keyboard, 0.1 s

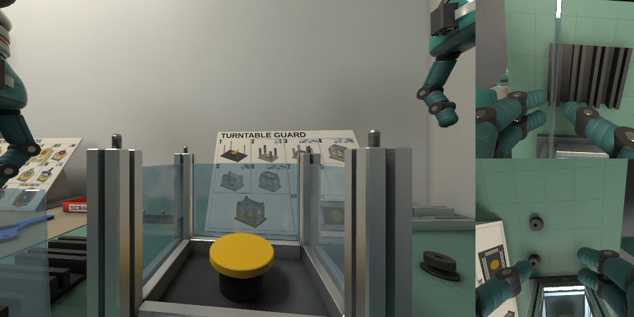R 303 -62 200, 1 100 -1, -10 0 -100, 43, tips 0 -30 145, 12 30 146, -12 30 147. L -289 28 166, 0 100 0, 9 0 100, 15, tips 0 17 145, 12 -15 146, -12 -15 146. Base. Head 6 0. Camera 179, 0 0 100, 100 0 0

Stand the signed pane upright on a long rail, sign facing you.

L> f2 w1 x1
